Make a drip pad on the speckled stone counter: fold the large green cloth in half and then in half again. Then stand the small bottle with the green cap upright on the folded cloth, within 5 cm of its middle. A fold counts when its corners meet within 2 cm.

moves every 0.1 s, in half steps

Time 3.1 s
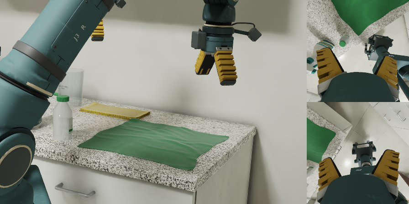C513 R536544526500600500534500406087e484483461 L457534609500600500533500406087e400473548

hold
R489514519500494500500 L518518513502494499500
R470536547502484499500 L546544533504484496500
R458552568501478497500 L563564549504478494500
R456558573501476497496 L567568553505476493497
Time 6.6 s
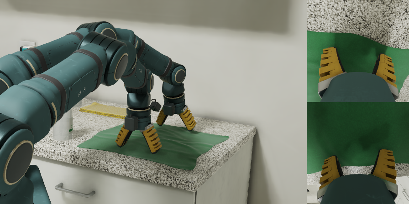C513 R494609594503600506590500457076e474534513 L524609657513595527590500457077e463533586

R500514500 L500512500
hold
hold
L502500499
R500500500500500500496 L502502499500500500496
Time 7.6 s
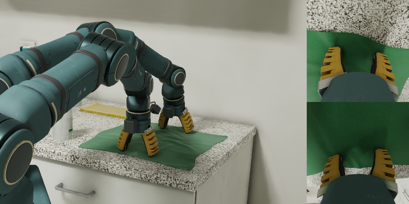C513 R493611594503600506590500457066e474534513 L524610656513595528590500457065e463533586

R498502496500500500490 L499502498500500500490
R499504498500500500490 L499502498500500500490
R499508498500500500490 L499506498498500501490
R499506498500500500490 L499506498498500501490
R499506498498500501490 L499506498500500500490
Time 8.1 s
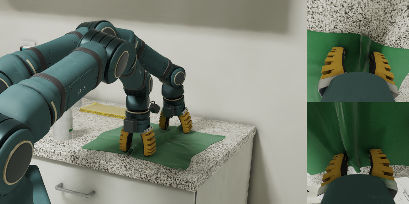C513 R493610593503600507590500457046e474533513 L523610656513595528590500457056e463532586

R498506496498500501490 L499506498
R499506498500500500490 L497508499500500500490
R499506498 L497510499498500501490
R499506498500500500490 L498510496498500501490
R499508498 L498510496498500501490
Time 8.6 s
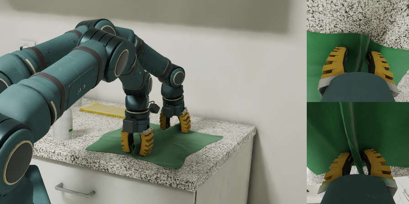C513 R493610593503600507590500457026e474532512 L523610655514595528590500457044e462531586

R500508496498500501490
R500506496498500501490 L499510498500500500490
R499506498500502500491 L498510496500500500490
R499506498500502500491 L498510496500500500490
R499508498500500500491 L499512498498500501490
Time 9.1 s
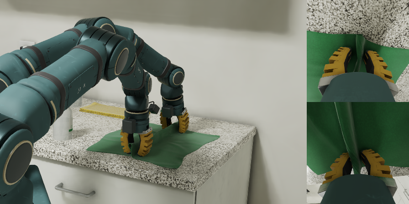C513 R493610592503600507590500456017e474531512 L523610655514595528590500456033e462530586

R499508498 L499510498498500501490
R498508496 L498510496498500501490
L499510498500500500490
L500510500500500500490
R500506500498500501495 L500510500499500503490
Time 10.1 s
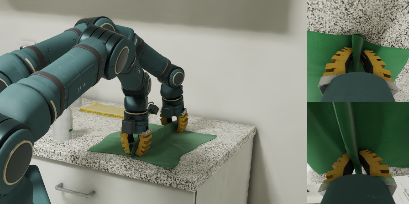C513 R492610592503600507590500457003e474530512 L523610655514595528590500456017e462530586

L500508500498500501491
L500508500500500500491
L500508500500500500491
L500508500500500500493
hold
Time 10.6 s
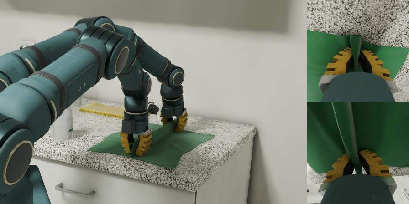C513 R492610592503600507590500457003e474530512 L523610654514595528590500456005e462530586

hold
hold
R505466497 L503472496
R510428493497502499500 L507436492
R511406490 L511410490499500498500
R508408489498500496500 L510408488
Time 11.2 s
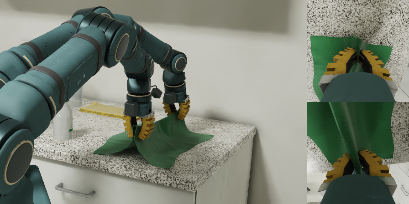C513 R494596590504600506590499456003e474523509 L524596653514595527590499456004e461523584

R511414490 L512414492498498496500
R516414487498500496500 L518414487
R527420473498500496500 L526422471498500496500
R539432458497500495500 L541432457497502495500
R556456443496500493500 L557456444496500493500
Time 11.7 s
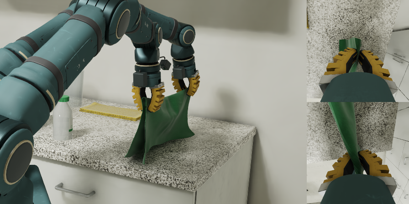C513 R501575583508600504590494456003e475511502 L532575645518595526590494456004e460514579

R567476433496500491500 L568474435496500491500
R571488428493500490500 L571488428496500491500
R570492429493502490500 L573492427496502491500
R571494428496502491500 L571496428495502489500
R565494434496500493500 L567496433496500491500
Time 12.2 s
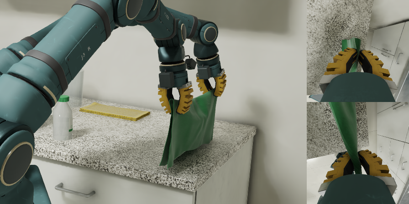C513 R520572563517599499589485456003e481501490 L551572626527594521589485456004e467513571

R543496456497500495500 L543496456497500495500
R513498487
hold
hold
hold
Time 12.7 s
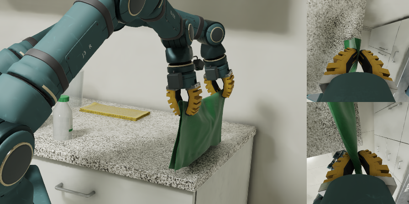C513 R524571560518598499588483456003e482499487 L555572623528594521588483456004e470514569

R501500497 L501500497
hold
hold
hold
hold
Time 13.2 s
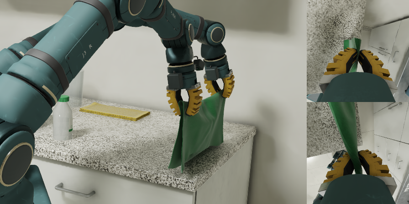C513 R524571560518598499588483456003e482499486 L555572622528594521588483456004e470513569

hold
hold
hold
hold
hold
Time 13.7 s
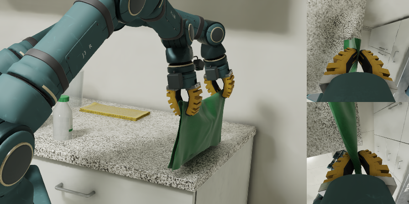C513 R524571560518598499588483456003e482499486 L555572622528594521588483456004e470513569

hold
hold
hold
hold
hold
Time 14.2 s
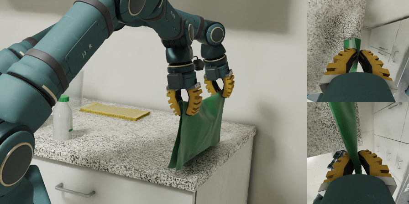C513 R524571560518598499588483456003e482499486 L555572622528594521588483456004e470513569

hold
hold
hold
hold
hold
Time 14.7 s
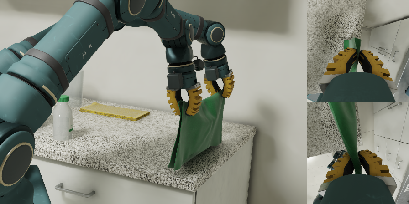C513 R524571560518598499588483456003e482499486 L555572622528594521588483456004e470513569

hold
hold
hold
hold
hold
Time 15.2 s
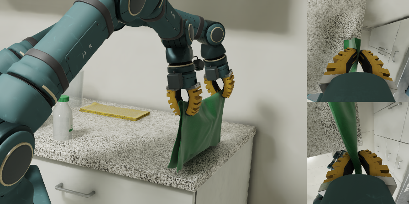C513 R524571560518598499588483456003e482499486 L555572622528594521588483456004e470513569

hold
hold
hold
hold
hold
hold
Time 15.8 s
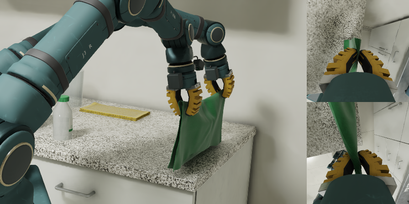C513 R524571560518598499588483456003e482499486 L555572622528594521588483456004e470513569

R470514515499500498500 L470512515499500498500
R439528531 L439526531
R421534540 L421530540
R427532537499500498500 L427530537499500498500
R431532532499500498500 L429530533
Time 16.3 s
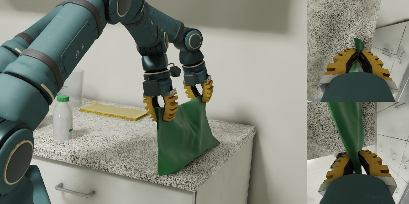C513 R510578567520598498588482456003e476500493 L540578630529593520588482457004e460507573

R429532533 L429532533499500498500
R428534534498498496500 L430534535498500496500
R436538532496500493500 L436538532496500496500
R443546529496500491500 L441544530494500492500
R448550526494500487500 L446552527493500486500
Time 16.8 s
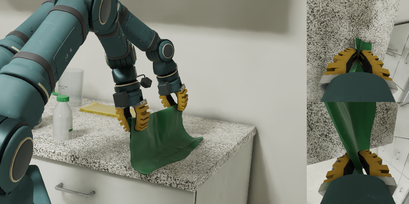C513 R492588575524597495587476457003e465506502 L522588638533593517587477457004e448506580

R448554526492500484500 L448554526492500484500
R450554525492500484500 L452552524492500484500
R451556522492500484500 L450554525492500484500
R454552523495500485500 L451552522492500484500
R470532515497498490500 L470532515495500489500
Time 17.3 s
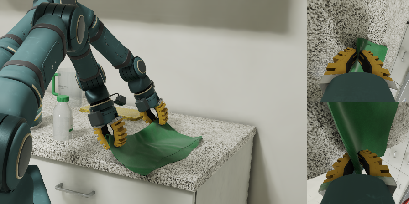C513 R477604583539591488582460460003e451518514 L508604645548587510582460460004e434513592

R493508504498498496500
hold
hold
hold
R498500501
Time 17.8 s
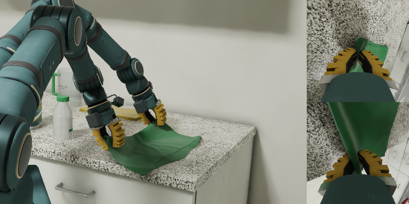C513 R477604583540591488582459460003e450520514 L507604646548587510582459460004e433514593

hold
hold
L498502501
R498500501500498500500 L493502504500496500500
R497500504500494500500 L480500510502492499500
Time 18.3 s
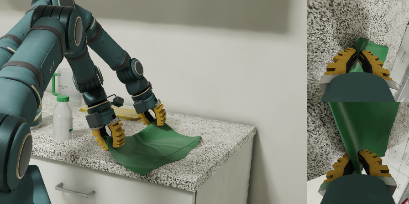C513 R477604583540591488582459461003e450520514 L507604646548587511582459461004e433514593

R494498505500490500500 L471500517502490499500
R491498509500490500500 L467500519500488500500
R493498508500490500500 L470500515500488500500
R495500507500490500500 L471500517500490500500
R494500505500492500500 L474498515500492500500
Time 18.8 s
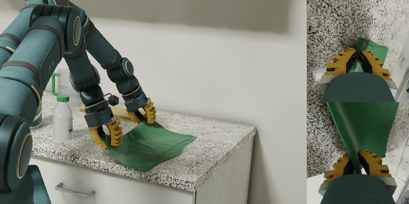C513 R475604585541591492586459469003e449519514 L498604651547587516586459470004e429512593

hold
L498500501
hold
hold
hold
R503500501503498501540 L500500500500500500540
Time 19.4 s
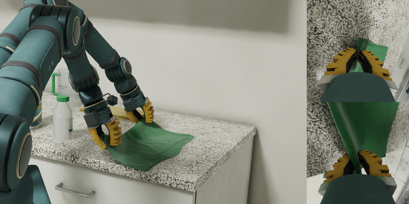C513 R474604585541591493586459470003e449519514 L497604651547587517586459470004e428511593

R499500503503498501540 L498500501499500503540
R481494507500500500540 L483496506499502503540
R463488512500500500540 L465488511500502500540
R459476512503500505527 L458474514502500504540
R465464511504500512500 L465462511503500510528
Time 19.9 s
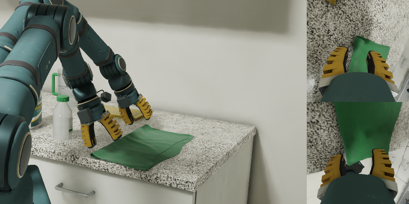C513 R468601587539592494587461470065e446519514 L491601653545588517587461470045e425509592

R479446508506500517500 L479446508506500517500
R491442504506500521477 L493444504506500521522e520464470
R515466499505500524500 L522466487497502526500e546488479
R541498497504500525460 L551496472487502531500e571516489
R555514497502500526460 L571514467481502534500
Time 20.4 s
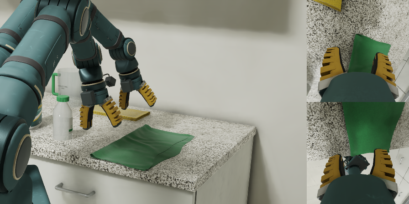C513 R469592588521598499593480468065e456513510 L493591651526595515593479469069e434504586

R555512497502500526460 L571514467481504534507
R548512494502500526460 L565512465483504533500
R546512495503500523470 L560512468484504530500
R532510497501500515500 L541510479489502519500
R511504499 L514504493
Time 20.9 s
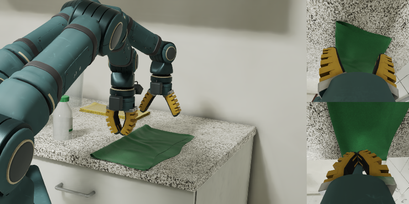C513 R482594587501600501595500468000e471518508 L509594644501600501595499467077e454518586

hold
R497498499 L497498499500500500500
hold
hold
L498500501
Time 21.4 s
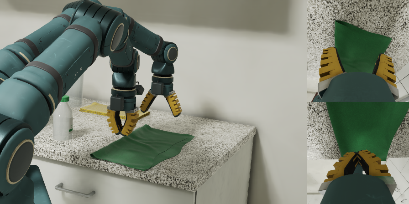C513 R482595587500600500595500468000e471518508 L510595643499600500595501468077e454518586

hold
hold
hold
hold
R495528498500508500500 L505528493500506500500
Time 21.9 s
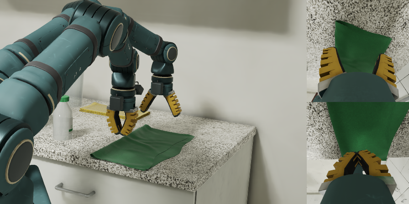C513 R482594587500600500595500468000e471518508 L509594643500600500595500468077e454518586

R490554498500514500500 L513558487500512500500
R488564499500514500500 L514570484500514500500
R489556501500512500500 L510562488500510500500
R493544499 L504548491500506500500
R499532498500500500500 L499534498502500499500
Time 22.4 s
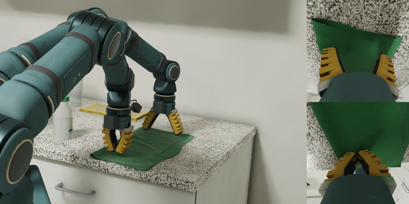C513 R479608587500600500591500459000e470523511 L512609640499600500591500459077e457525587

R512518489500486500500 L487518505500486500500
R526506480502474499500 L471504510500474500500
R533502477500466500500 L462502510500466500497
R533502477500466500500 L465502506500466500496
R531502478500466500500 L463500503500466500508
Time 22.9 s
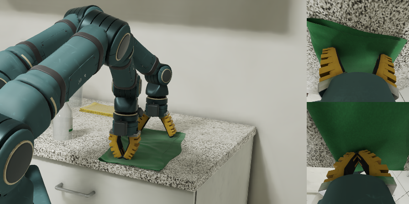C513 R485611582500600501598500480000e475522508 L505612642500600500598500481076e455522587

R534502478500466500500 L461502497500466500500
R536502482500466500500 L460504496500466500500
R536502482499466498500 L461504493500466500500
R535502485499466498500 L461504488498466501500
R533502486498466501500 L460502487500466500500
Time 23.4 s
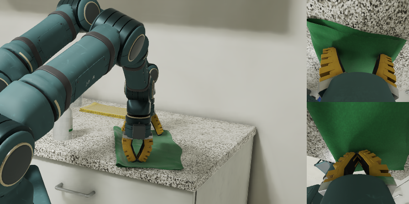C513 R494611577500600501599500512000e483521504 L494612640500600500599500513077e450515586

R536502486498466501500 L459502485500468500500
R535502489500466500500 L461502480500466500500
R534502492500466500500 L460502478500466500500
R534502492500466500500 L461502475500468500500
R535502494500466500500 L461502472500466500500
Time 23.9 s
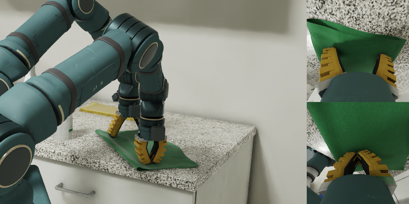C513 R502611575500600500592500540000e490524500 L485612635500600501592500540077e446507583

R534502496500466500500 L462502470500466500500
R532502497499466498500 L463502467500466500500
R531502500500466500500 L463502463498466501500
R528502502500468500500 L465502462500468500500
R529502504500466500500 L466502459500466500500e483474484
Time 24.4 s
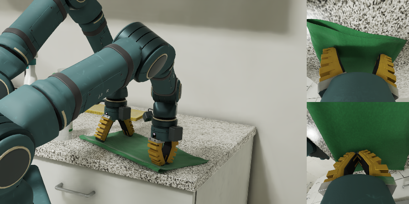C513 R511611574500600500575500567000e494528499 L474612626500600500574500567077e443500578

R524502504500466500500 L469502457500466500500
R522500504500468500500 L472500458500470500500
R515488504500480500500 L484486472500482500500
R505470502502496499500 L496470493500496500500
R491454500504514498500 L511452504496514500500
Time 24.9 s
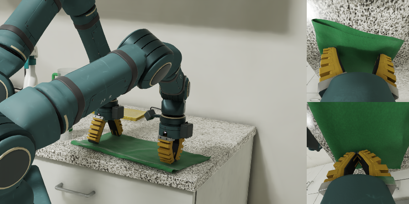C513 R516609575499600500556500583000e496530498 L468610617500600501556500583076e440493573

R482448500507528501513 L521442507493528499500
R478458500508534503500 L530452507492534497500
R478472500508536503529 L534468510490534498500
R475482499507534501500 L534482510490534498500
R475486499507534501534 L536488509492534497500
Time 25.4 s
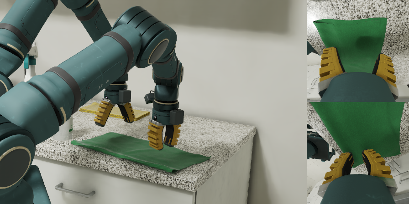C513 R511598575500600507576496565023e494519494 L475598619500600493576504565076e437492573

R475488499508534503500 L536488509493534499500
R475488499508534503515 L538488510493534499500
R476490501507534501500 L535492507490534498500
R473490505507534501515 L533492503490534498500
R473494505508534503500 L533494499492534497500
